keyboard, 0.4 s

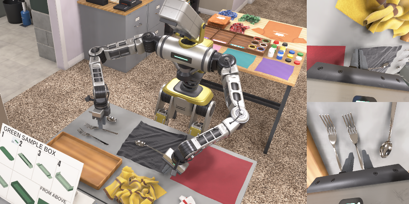R -216 1091 1260, 0 100 0, 31 0 95, 26. L 110 1111 975, -36 91 22, -78 -42 46, 2. Base. Camera 1952, 3 59 80, 100 -5 0

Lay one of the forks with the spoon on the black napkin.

R> f4 s1 x4 L> x2
